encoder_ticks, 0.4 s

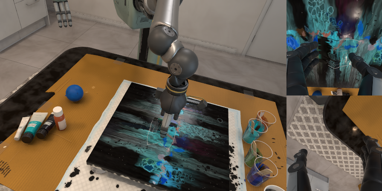R joints 129 -4 -103 79 -83 41 80, 478 68 197, 1 0 -100, 0 100 0, 126, tips 0 -75 145, 23 74 147, 0 74 147, -23 74 147. L joints -33 124 -26 45 -61 64 -71, 321 812 126, 0 0 -100, 73 69 0, 70, tips 0 43 145, 23 -44 146, 0 -44 146, -23 -45 146. Torso joints 465. Camera 650 1147 641, -42 -62 -66, -88 47 10
3510,2006,872,2947,1104,2511,2962,126,0,-75,145,23,74,147,0,74,147,-23,74,147,1669,3462,1753,2559,1357,2774,1239,70,0,43,145,23,-44,146,0,-44,146,-23,-45,146,465

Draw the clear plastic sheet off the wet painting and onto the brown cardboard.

3510,2007,873,2949,1104,2511,2963,126,0,-75,145,23,74,147,0,74,147,-23,74,147,1658,3450,1768,2559,1371,2759,1251,74,0,46,145,23,-45,146,0,-45,146,-23,-46,146,465
